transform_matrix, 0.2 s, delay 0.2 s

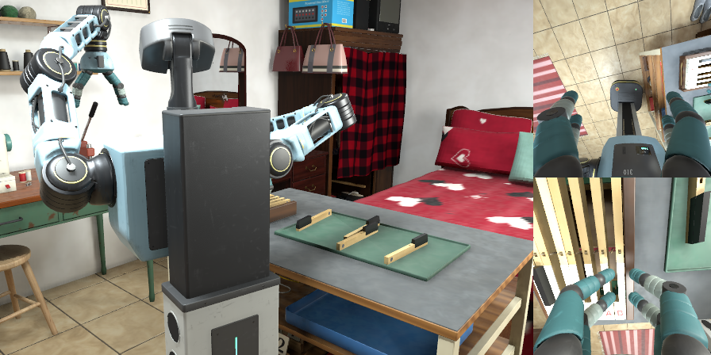R 396 -409 102, 0 0 -100, -98 -17 0, 18, tips 19 -17 131, 19 17 131, -19 17 131, -19 -17 131. L 475 60 429, 0 0 -100, 0 -100 0, 112, tips 19 66 131, 19 -66 131, -19 -66 131, -19 66 131. Base. Camera -874 406 520, 81 -54 -23, -56 -83 0
right matrix: 0.174 -0.985 0.003 0.396 -0.985 -0.174 0.003 -0.409 -0.002 -0.003 -1.000 0.102; gripper: 0.018; thumb: 0.019 -0.017 0.131; index: 0.019 0.017 0.131; middle: -0.019 0.017 0.131; ring: -0.019 -0.017 0.131
left matrix: 1.000 0.000 -0.002 0.475 0.000 -1.000 0.001 0.060 -0.002 -0.001 -1.000 0.429; gripper: 0.112; thumb: 0.019 0.066 0.131; index: 0.019 -0.066 0.131; middle: -0.019 -0.066 0.131; ring: -0.019 0.066 0.131
base: 0.000 0.000 0.000

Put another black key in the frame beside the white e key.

right matrix: -0.084 -0.996 0.002 0.382 -0.996 0.084 -0.001 -0.456 0.001 -0.002 -1.000 0.115; gripper: 0.017; index: 0.019 0.016 0.131; ring: -0.019 -0.016 0.131
left matrix: 1.000 0.000 -0.002 0.475 0.000 -1.000 0.002 0.060 -0.002 -0.002 -1.000 0.429
